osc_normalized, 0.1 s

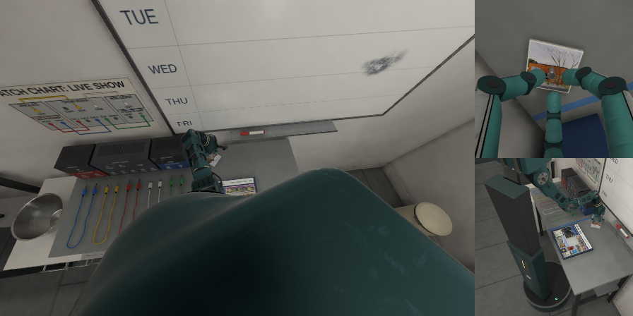R 513 -201 884, -1 0 -100, -5 100 0, 24, tips 0 -20 152, 17 10 153, -18 10 153. Base. Head -39 63. Camera 80 -40 1686, 36 -29 -89, -63 -78 0

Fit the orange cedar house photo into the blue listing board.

[0.005, 0.002, -0.004, 0.000, 0.000, 0.000, 0.67, 0.000, 0.000, 0.000, 0.000, 0.000, 0.000, 0.000, 0.000, 0.000, 0.000, 0.000, 0.000, 0.000, 0.000]
